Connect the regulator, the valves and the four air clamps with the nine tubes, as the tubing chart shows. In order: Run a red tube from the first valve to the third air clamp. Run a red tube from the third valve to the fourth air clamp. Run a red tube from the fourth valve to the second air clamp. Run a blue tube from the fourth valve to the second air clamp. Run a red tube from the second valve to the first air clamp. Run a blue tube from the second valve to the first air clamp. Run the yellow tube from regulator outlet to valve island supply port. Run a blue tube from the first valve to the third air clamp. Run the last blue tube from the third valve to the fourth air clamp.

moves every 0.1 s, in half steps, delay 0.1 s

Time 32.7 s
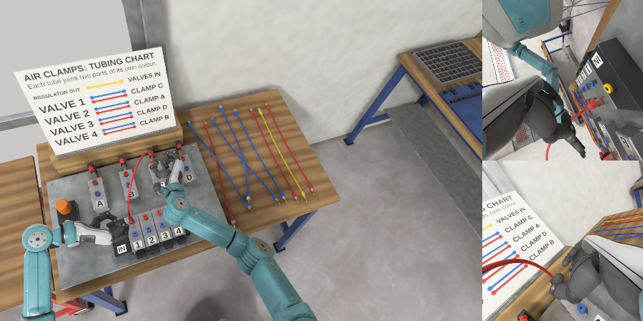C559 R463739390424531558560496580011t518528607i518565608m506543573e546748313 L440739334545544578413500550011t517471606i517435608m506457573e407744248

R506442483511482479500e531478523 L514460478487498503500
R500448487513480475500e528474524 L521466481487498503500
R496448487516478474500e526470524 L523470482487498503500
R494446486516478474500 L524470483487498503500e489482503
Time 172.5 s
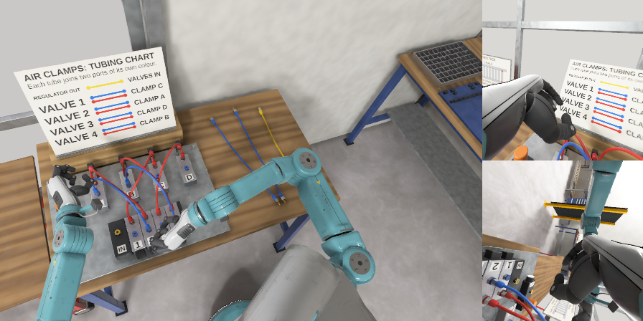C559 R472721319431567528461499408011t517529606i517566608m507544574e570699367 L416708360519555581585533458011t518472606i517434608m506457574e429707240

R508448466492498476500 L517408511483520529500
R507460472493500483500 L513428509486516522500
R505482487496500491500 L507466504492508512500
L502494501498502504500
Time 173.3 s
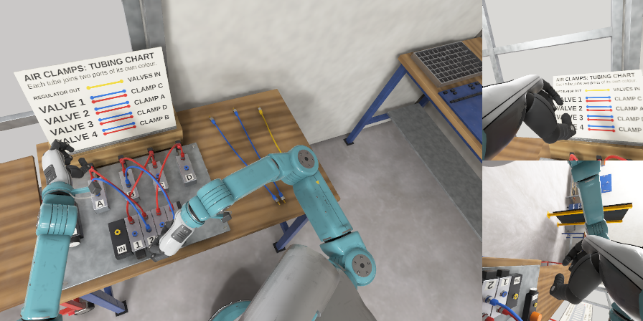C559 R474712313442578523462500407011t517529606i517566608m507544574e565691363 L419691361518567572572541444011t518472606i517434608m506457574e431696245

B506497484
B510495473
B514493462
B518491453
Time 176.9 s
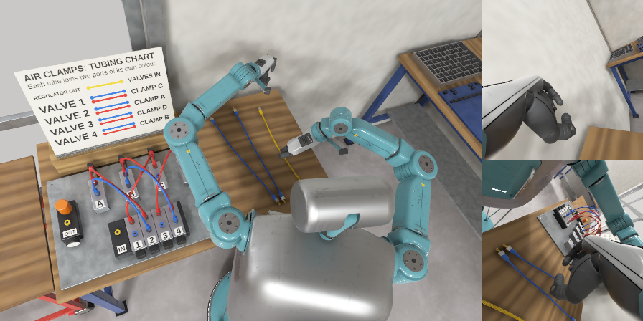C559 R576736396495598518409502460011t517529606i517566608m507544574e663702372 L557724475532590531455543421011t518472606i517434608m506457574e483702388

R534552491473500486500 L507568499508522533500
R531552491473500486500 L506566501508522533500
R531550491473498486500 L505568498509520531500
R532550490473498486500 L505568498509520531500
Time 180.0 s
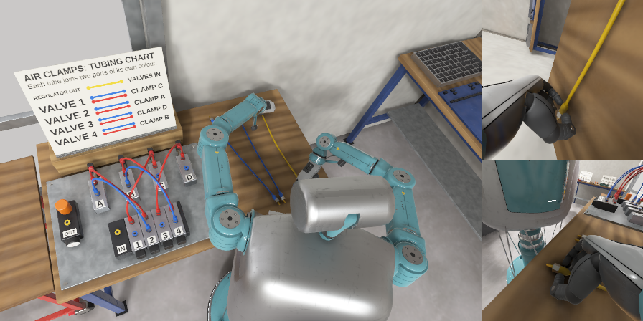C559 R603781383526587457411504454009t517530606i518564607m507544574e661727370 L558780481478586545408497461008t518470606i518436608m506457574e506720395

Ri500496501 L497508501500498500500i501505500
R504506502500500500500i500496501 Li501505500
Ri500496501 Lt500499500i500505500
Rt500497500i500496500 Lt500500499i500503499
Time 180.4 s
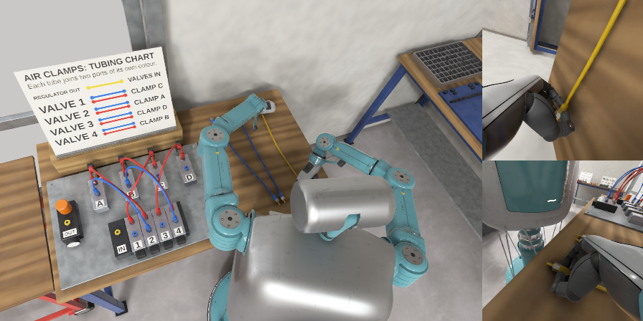C559 R603781383525587457411503454003t517533606i518560607m507544574e661727370 L558781481478586546408497461003t518467607i519441608m506457574e507720395

Rt501502499i501497499 Lt501491495i501509495m500500498
R502504501t501511495i502490495m500500497 L496506500t502484490i503514490m500500497
R501492503t502519491i503485491 L498492499t502482489i503516489m500500497
R501476503t502520489i503483490m500500497 L499478497t502482490i504518489m500500497
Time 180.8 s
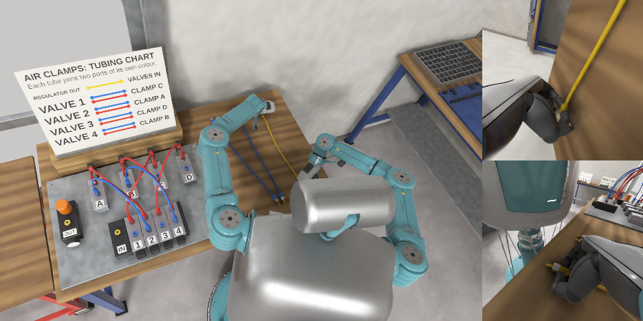C559 R603782383526587457411503454002t518534606i519557606m507544573e661727370 L558781481478586545408497461002t518466605i519442607m506457572e506720395

R498464504t502518490i503484491m500500497 L502464496t502483491i503517490m500500497
R498464504t502513493i502488494m500500497 L503464495t501488495i501513493m500500497
R499478502t501509495i501491496m500500497 L501478498t501492497i502510495m500500497
Rt501508496i501492496m500500497 Lt501493497i501509495m500500497
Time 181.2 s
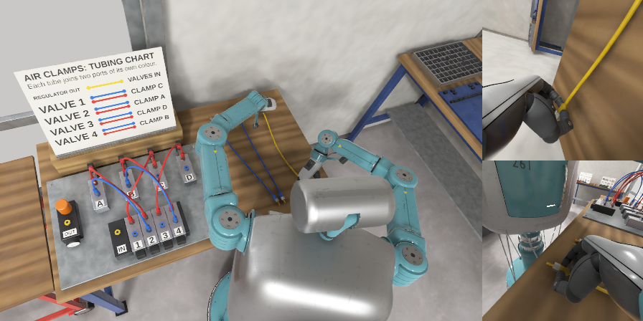C559 R603775383526587457411504454001t517535606i518557607m507544569e662723371 L558774480477586545408497461000t517465605i522443608m506457568e504716395

Rm500500497 Lm500500497
Rm500500497 Lm500500497
hold
R499488506506502501500m500500497 L500488500498496495500
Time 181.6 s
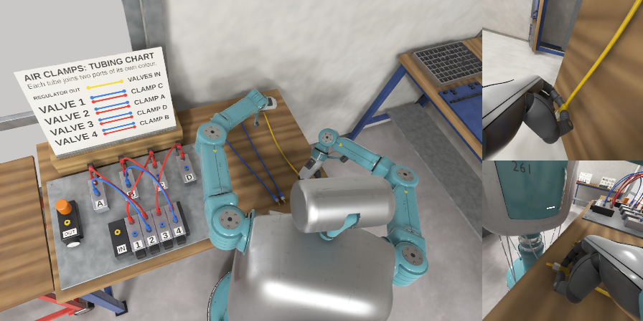C559 R603775383526587457411504454001t517535606i518557607m507544565e662723371 L558774480477586545408497461001t518465605i519443608m506457564e504716395

R498460521521504504500 L497462501496488482500m500499498
R497440532530506507500 L494442504494480472500e471474494
R496436534534508508500 L494434504495478470500
R496438538534508508500 L493438505493478470500
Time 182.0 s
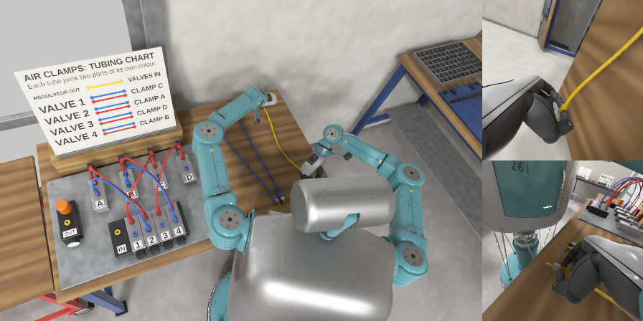C559 R602765389521594473409508459001t517535606i518557607m507544563e667716370 L558764480487591540414510450001t518465606i519443608m506456563e500712394

R496440547534508508500 L493444505493478470500
R496442552534508508500 L493450505493478470500
R495446554534508508500 L492450507493478470500
R495448554534508508500 L495450506493478470500
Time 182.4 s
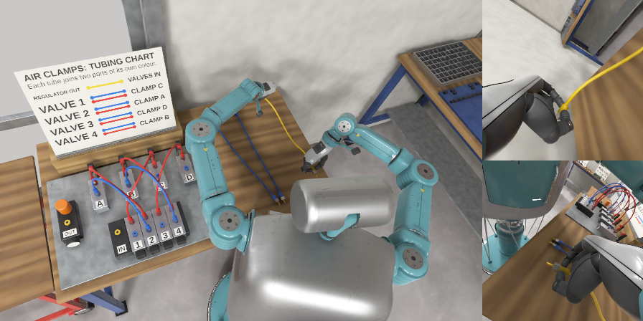C559 R601753401514599496406512467001t517535606i518557607m507544563e670708369 L557753481502594534427525436001t518465606i519443608m506456563e495710393

R495450554535508507500 L492450507495478470500
R495448554537508508500 L492450507495478470500
R495448554536508509500 L490452506492478471500
R495450554534508508500 L491452504492478471500e485484494
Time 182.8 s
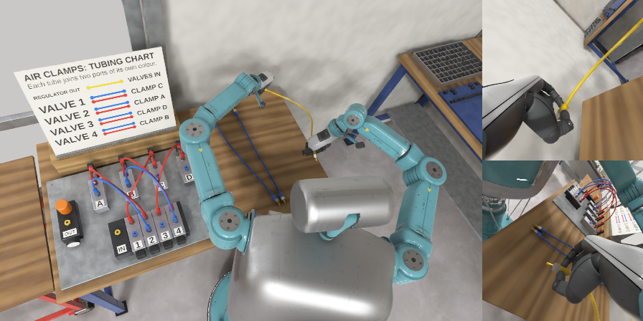C559 R600742413509597521404514476001t517535606i518557607m507544563e672702368 L556742483517593531446535424001t518465606i519443608m506456563e491708392

R494452555535508507500 L493452505495478470500e483482494
R494450555535508507500 L493452505495478470500t501491496i502511493m500499500
R495450554536508509500 L493452505493478470500t501489495i502513492
R495450554536508509500 L493450505493478470500t501487493i503514490
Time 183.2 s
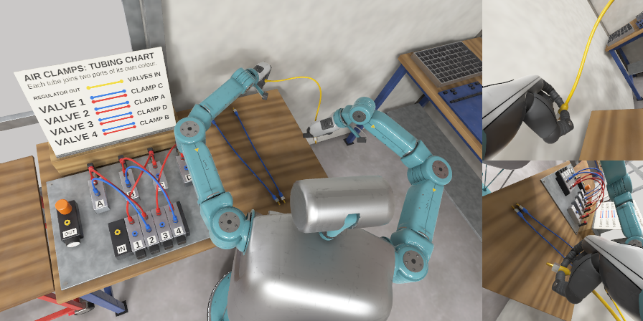C559 R599731426505589544402513486001t518535606i518557607m507544563e673698368 L555731484532590531468541415001t518465606i519443608m506455563e488705390

R495452554535508507500m500501499 L491452504495478470500t501485492i503516489
R492452554535508507500 L491452504495478470500t502483491i501517487
R492452554534506508500 L491454504493478470500t503482491i503518487
R494452555534506508500 L492452507493478470500
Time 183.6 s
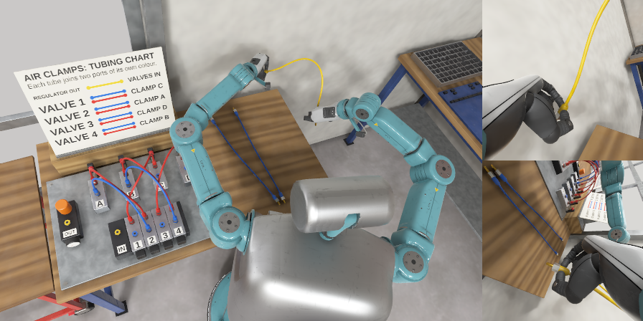C559 R597720438504576565401510494001t518535606i518557607m507545562e672696367 L553721485546582533491542409001t518465605i519443608m506455563e486704389

R494452555537508508500 L493454505493478470500
R492452554537508508500t501510494i502491495 L494452504495478470500
R494454555537508508500t501512493i502490494 L494454504494478472500e500488500
R494454555534508508500t501514492i502488493 L493454505492478471500e499486497
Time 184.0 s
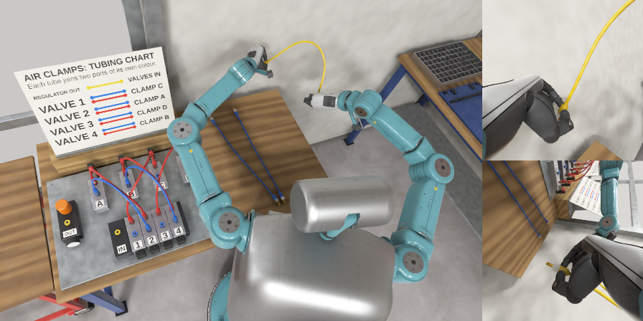C559 R596710449504560580400506501001t518535606i519557607m507545562e670696368 L552712486556574538512538408001t519465605i518443608m506455563e485703389

R494454555534508508500t502515491i503486491 L494454504493478470500t502484492i504517488
R495462545529506506500t502517490i502484490 L495462504495482475500
R497480523516504504500t503519488i498484489 L498480504497490487500t501483491i504518487
Rt503517489i501484490 L500494500t501484492i504517488
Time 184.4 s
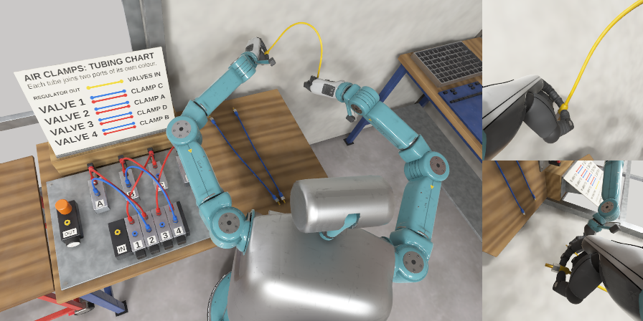C559 R595701460506542591400500506001t516535606i520557607m507545562e667696370 L551703487564564543531529410001t519465605i519443608m506455563e486701389

Rt503513493i502488493 Lt501488495i503514491m500500499
Rt502509495i500491495m500501499 Lt500492497i502510493
R500500500501500498500t502508496i501493496 Lt500494498i502509494
Rt502508496 B496502505
